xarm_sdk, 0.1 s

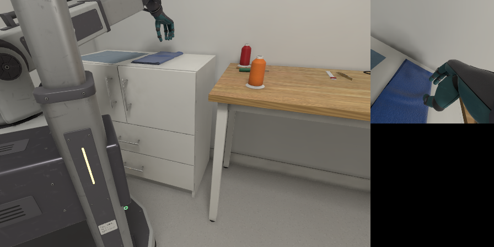R 548 -613 904, 3 -3 -100, 52 -85 4, 36, tips 15 22 122, 21 73 123, 4 73 123, -12 74 120, -28 75 108. Camera -556 -218 1013, 79 -37 -49, -43 -90 -1
arm.set_servo_cartesian([547.7, -613.4, 903.6, 177.6, -0.5, 31.6])
arm.set_gripper_position(329)
arm.move_thumb(14.9, 22.0, 121.9)
arm.move_index(20.8, 73.0, 122.9)
arm.move_middle(3.8, 72.9, 122.6)
arm.move_ring(-12.4, 73.8, 119.6)
arm.move_little(-27.9, 75.1, 107.6)

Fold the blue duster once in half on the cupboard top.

arm.set_servo_cartesian([527.8, -561.2, 901.6, 178.6, 0.1, 26.6])
arm.set_gripper_position(330)
arm.move_thumb(14.5, 22.0, 121.8)
arm.move_index(20.8, 73.2, 123.0)
arm.move_middle(3.7, 73.5, 123.0)
arm.move_ring(-13.0, 73.3, 119.1)
arm.move_little(-28.0, 75.1, 107.2)
